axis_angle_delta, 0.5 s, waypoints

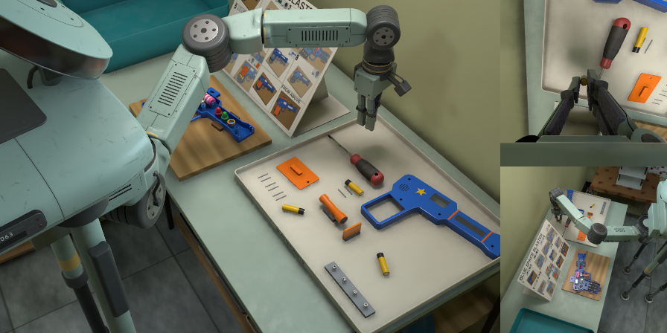R 812 -75 106, 1 0 -100, -99 -11 -1, 12. Base. Camera -41 -734 1004, 43 56 -71, 78 -62 -3

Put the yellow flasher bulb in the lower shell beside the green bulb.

position: -12.0 15.8 0.9; rotation: -0.09 0.16 0.98 2.5; gripper: 0.0
base: 0.0 0.0 0.0
